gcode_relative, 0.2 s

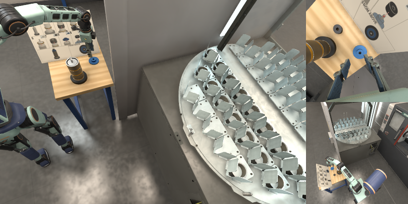R 229 -633 117, 0 2 -100, 86 -52 -1, 54. Base. Camera -672 -470 1032, 34 -34 -88, -50 -85 14

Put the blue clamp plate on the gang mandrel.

G91 G1 X-0.3 Y-0.1 Z-39.3
